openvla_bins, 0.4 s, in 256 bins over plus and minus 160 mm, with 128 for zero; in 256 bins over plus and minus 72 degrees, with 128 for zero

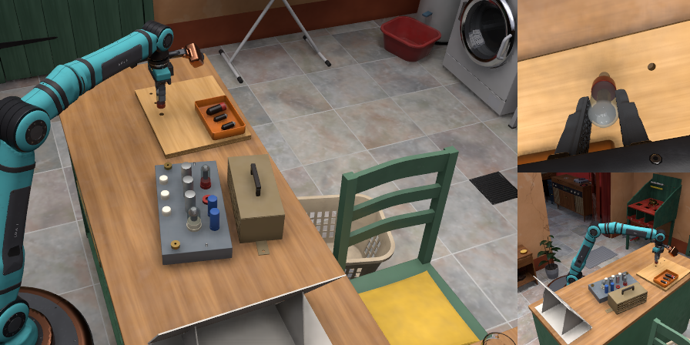R -331 -262 2054, -5 74 67, -40 -64 66, 26. Base. Camera 1312, 5 -74 -67

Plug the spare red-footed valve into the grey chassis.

152 148 77 127 131 130 35 128 128 128
